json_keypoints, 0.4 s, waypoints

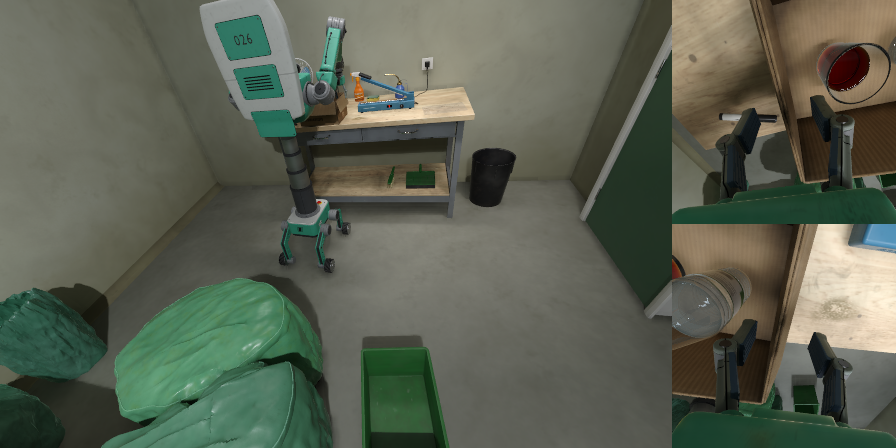R 515 -208 1061, 0 0 -100, 1 -100 0, 57. L 514 110 1058, 0 0 -100, 0 -100 0, 56. Base. Camera -1514 -950 1606, 71 34 -62, 32 -93 -16
{"right": {"points": [515.5, -207.6, 1180.6, 514.9, -169.1, 1060.6, 515.3, -246.1, 1060.6]}, "left": {"points": [513.9, 109.6, 1178.5, 514.4, 71.9, 1058.4, 514.1, 147.9, 1058.6]}, "base": [0.0, 0.0, 0.000]}

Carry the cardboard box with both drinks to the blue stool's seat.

{"right": {"points": [516.9, -209.4, 1132.8, 516.3, -170.8, 1012.8, 516.8, -247.8, 1012.8]}, "left": {"points": [514.8, 110.5, 1132.3, 514.9, 73.1, 1012.1, 514.5, 149.1, 1012.5]}}
